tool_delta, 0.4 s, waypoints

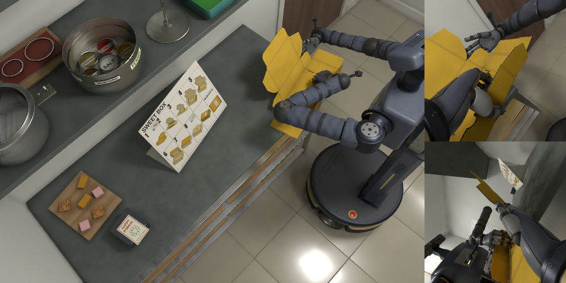R 399 1485 1244, 32 -48 -82, -93 -1 -36, 29, tips 56 104 74, 27 143 97, 5 153 102, -18 145 97, -40 123 85. L 418 1556 1070, -1 100 5, 36 5 -93, 49, tips 16 -13 125, 21 -74 125, 5 -80 125, -13 -74 122, -28 -77 109. Base. Camera 2392, -8 89 45, 100 9 0

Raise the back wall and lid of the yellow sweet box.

R504488493494487502499i500500500m500500500r500500500 L499499506498500500499t499498500i501497501m500500500r500500500l500500500 B500500500
